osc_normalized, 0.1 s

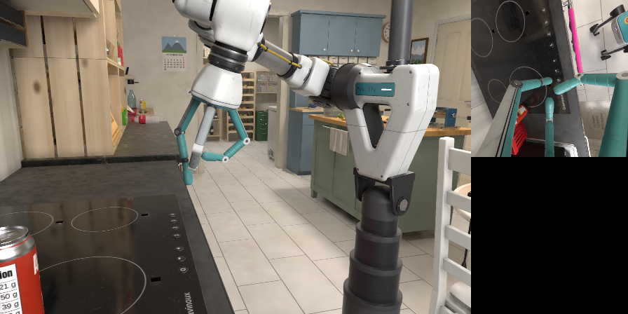R 587 56 156, 22 -25 -94, -49 80 -33, 8, tips 0 0 200, 13 8 146, -14 8 146. Camera 785 605 325, -45 -86 -22, -89 46 1

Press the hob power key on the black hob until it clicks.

[0.033, 0.051, -0.124, -0.056, -0.026, 0.088, 0.90, 0.000, 0.000, 0.000, 0.000, 0.000, 0.000, 0.000, 0.000, 0.000]
